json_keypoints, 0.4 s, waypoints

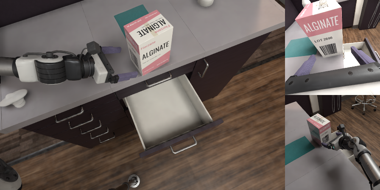R 487 -400 1015, 12 -86 -50, -99 -14 1, 110. Camera 149 -363 1469, 40 -9 -91, -37 -93 -7
{"arm": {"points": [473.1, -296.7, 1075.0, 551.4, -390.5, 1014.3, 422.7, -408.8, 1015.8]}}

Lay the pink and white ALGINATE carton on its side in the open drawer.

{"arm": {"points": [489.0, -375.2, 1082.5, 567.4, -469.1, 1021.8, 438.7, -487.4, 1023.3]}}
